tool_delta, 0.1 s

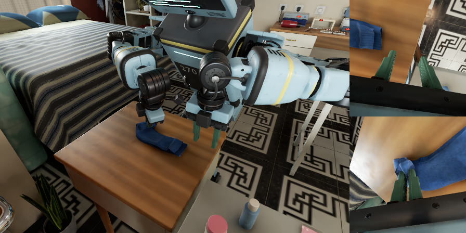R -89 426 558, -17 92 36, 39 40 -83, 6. L 90 381 419, 0 100 0, 87 0 -50, 44. Base. Camera 620, 0 58 81, 100 -1 0

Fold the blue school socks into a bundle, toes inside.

R500501500495500500515 L500500500500500500500 B500500500
